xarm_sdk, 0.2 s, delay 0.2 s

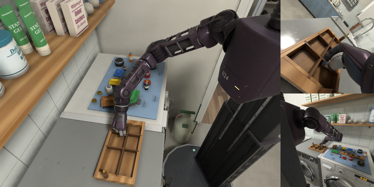R 486 -118 883, 4 5 -100, 34 94 6, 1, tips 13 32 104, 19 45 105, 8 44 105, -9 36 47, -18 35 43. Base. Camera 520 323 1603, -18 -67 -72, -96 27 -1
arm.set_servo_cartesian([485.6, -117.5, 883.1, 176.7, 1.4, 159.8])
arm.set_gripper_position(6)
arm.move_thumb(13.1, 31.6, 104.2)
arm.move_index(19.5, 45.3, 105.0)
arm.move_middle(7.6, 44.2, 105.3)
arm.move_ring(-8.8, 35.8, 47.0)
arm.move_little(-18.2, 34.8, 42.7)
base.move(0.0, 0.0, 0.0)

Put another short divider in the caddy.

arm.set_servo_cartesian([484.8, -117.9, 886.6, 176.6, 1.3, 159.8])
arm.set_gripper_position(31)
arm.move_thumb(13.1, 29.4, 104.3)
arm.move_index(19.8, 47.8, 105.3)
arm.move_middle(7.8, 46.6, 105.3)
arm.move_ring(-9.0, 36.1, 47.0)
arm.move_little(-17.9, 34.8, 42.6)
base.move(0.1, 0.0, 0.0)
